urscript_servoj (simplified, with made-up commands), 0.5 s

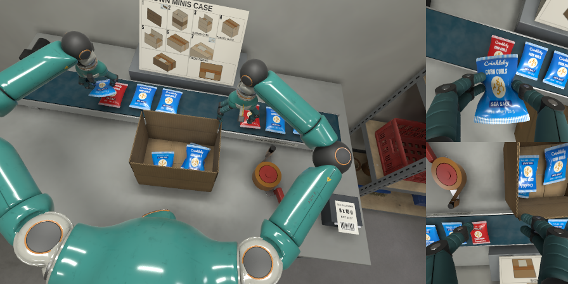R joints 112 63 -63 95 100 -102 -31, 524 -177 1031, 5 1 -100, 0 100 1, 82, tips 0 -50 146, 12 49 147, -12 49 147. L joints 109 75 -71 89 -91 89 -39, 602 310 1007, 26 7 -96, 21 -98 -2, 46, tips 0 35 145, 12 -27 146, -12 -29 146. Torso joints 416. Base. Camera 43 -62 1745, 47 -6 -88, 10 -99 11
right: servoj([1.9461, 1.1069, -1.0937, 1.6554, 1.7412, -1.7818, -0.5465])
right: rq_move(88)
right: set_thumb([0.000, -0.050, 0.146])
right: set_index([0.012, 0.049, 0.147])
right: set_middle([-0.012, 0.049, 0.147])
left: servoj([1.9090, 1.3134, -1.2392, 1.5579, -1.5921, 1.5447, -0.6738])
left: rq_move(163)
left: set_thumb([0.000, 0.035, 0.145])
left: set_index([0.012, -0.027, 0.146])
left: set_middle([-0.012, -0.029, 0.146])
set_torso([0.416])
set_base([0.000, 0.000, 0.0000])

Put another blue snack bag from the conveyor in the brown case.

right: servoj([1.8376, 1.2000, -1.1313, 1.4080, 1.6103, -1.6399, -0.9245])
right: set_thumb([0.000, -0.051, 0.146])
left: servoj([2.0556, 1.1757, -1.1866, 1.6915, -1.3967, 1.7281, -0.4577])
left: rq_move(169)
left: set_thumb([0.000, 0.034, 0.145])
left: set_index([0.012, -0.026, 0.146])
left: set_middle([-0.012, -0.026, 0.146])
set_base([0.000, 0.000, 0.0002])
